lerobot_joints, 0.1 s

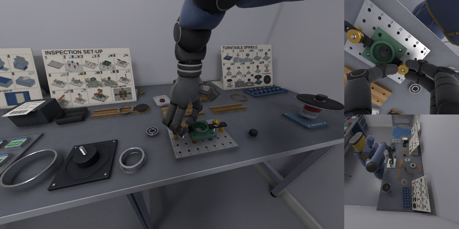R joints 138 33 -93 136 -74 44 66, 438 -67 61, 1 0 -100, -68 73 0, 14, tips 0 -19 158, 15 17 160, -15 18 160. Torso joints 283. Base. Head -3 34. Camera 142 -9 317, 83 -4 -56, -5 -100 0
{"j1.pos": 138.1, "j2.pos": 32.6, "j3.pos": -93.2, "j4.pos": 136.4, "j5.pos": -74.0, "j6.pos": 43.7, "j7.pos": 66.2, "grip.pos": 9, "thumb_x.pos": 0.0, "thumb_y.pos": -19.4, "thumb_z.pos": 158.4, "index_x.pos": 15.2, "index_y.pos": 17.1, "index_z.pos": 159.8, "middle_x.pos": -15.2, "middle_y.pos": 17.8, "middle_z.pos": 159.7, "t1.pos": 282.8, "forward.pos": 0.0, "left.pos": 0.0, "turn_left.pos": 0.0, "pan.pos": -3.0, "tilt.pos": 34.1}

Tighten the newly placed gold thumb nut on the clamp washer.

{"j1.pos": 137.7, "j2.pos": 32.6, "j3.pos": -92.8, "j4.pos": 136.3, "j5.pos": -74.4, "j6.pos": 43.7, "j7.pos": 91.2, "grip.pos": 0, "thumb_x.pos": 0.0, "thumb_y.pos": -13.8, "thumb_z.pos": 155.2, "index_x.pos": 15.2, "index_y.pos": 12.0, "index_z.pos": 157.7, "middle_x.pos": -15.2, "middle_y.pos": 12.0, "middle_z.pos": 157.9, "t1.pos": 283.1, "forward.pos": 0.0, "left.pos": 0.1, "turn_left.pos": 0.0, "pan.pos": -3.0, "tilt.pos": 34.1}
